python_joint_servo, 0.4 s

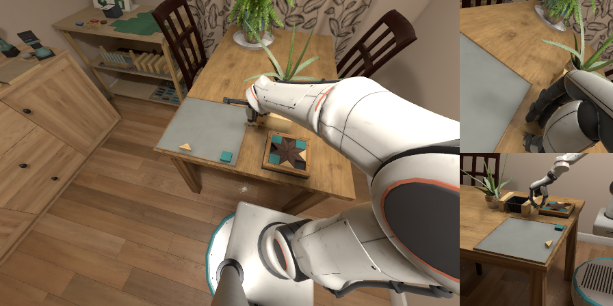R joints -29 -3 126 -42 31 45, 532 216 113, 0 1 -100, 100 4 0, 18, tips 22 46 176, 34 84 178, 8 86 177, -15 60 80, -31 59 72. Torso joints 377. Base. Camera 7 176 668, 50 14 -85, 27 -96 0
arm.servo_j([-0.499, -0.058, 2.201, -0.741, 0.542, 0.793])
arm.gripper.move(0.018)
arm.move_thumb(0.022, 0.046, 0.176)
arm.move_index(0.034, 0.084, 0.178)
arm.move_middle(0.008, 0.086, 0.177)
arm.move_ring(-0.015, 0.060, 0.080)
arm.move_little(-0.031, 0.059, 0.072)
torso.move(0.377)
base.move(0.000, 0.000, 0.000)

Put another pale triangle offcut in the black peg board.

arm.servo_j([-0.546, -0.060, 2.200, -0.956, 0.792, 1.126])
arm.gripper.move(0.004)
arm.move_thumb(0.023, 0.062, 0.171)
arm.move_index(0.032, 0.076, 0.175)
arm.move_middle(0.008, 0.078, 0.174)
arm.move_ring(-0.015, 0.061, 0.080)
arm.move_little(-0.030, 0.059, 0.072)
